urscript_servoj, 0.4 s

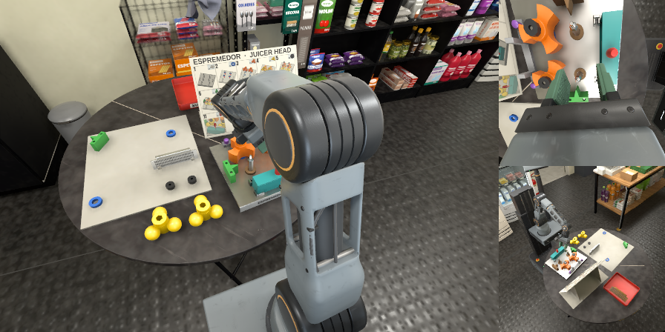R joints -2 15 108 -32 58 -81, 494 -71 178, 8 -45 -89, -98 -18 0, 46. Torso joints 379. Base. Head -20 49. Camera 14 140 665, 62 -23 -75, -34 -94 0
servoj([-0.0321, 0.2615, 1.8778, -0.5642, 1.0065, -1.4083])
rq_move(131)
set_torso([0.379])
set_base([0.000, 0.000, 0.0000])
set_head([-0.3509, 0.8510])

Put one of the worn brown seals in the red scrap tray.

servoj([0.0798, 0.3528, 1.8410, -0.7875, 0.9163, -1.3805])
rq_move(123)
set_base([0.000, 0.000, 0.0001])
set_head([-0.3535, 0.8504])
